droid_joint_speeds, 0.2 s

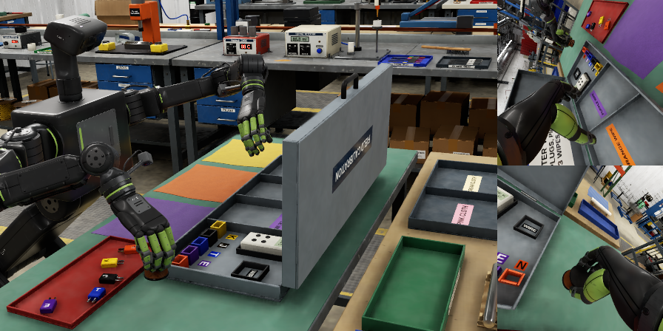R joints 88 70 -74 103 -113 77 -137, 523 -375 103, 0 0 -100, 98 -18 0, 38, tips 15 21 124, 21 74 126, 4 73 126, -12 67 122, -28 69 109. L joints 101 47 -78 96 106 -66 -46, 524 130 183, 41 1 -91, -2 100 1, 90, tips 15 6 124, 21 -99 126, 4 -100 126, -13 -100 122, -28 -100 105. Torso joints 289. Base. Camera 1184 -1250 679, -42 84 -34, 90 44 -5

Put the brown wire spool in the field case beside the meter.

[0.06, -0.46, 0.00, -0.25, -0.12, 0.15, 0.16, 0.77, 0.000, 0.000, 0.000, 0.001, 0.005, 0.002, 0.000, 0.000, 0.000, 0.000, 0.000, 0.000, 0.000, 0.000, 0.000, 0.00, 0.00, 0.00, 0.00, 0.00, 0.00, 0.00, 0.06, 0.000, 0.000, 0.000, 0.000, 0.000, 0.000, 0.000, 0.000, 0.000, 0.000, 0.000, 0.000, 0.000, 0.000, 0.000, 0.000, 0.000, 0.000, 0.00]
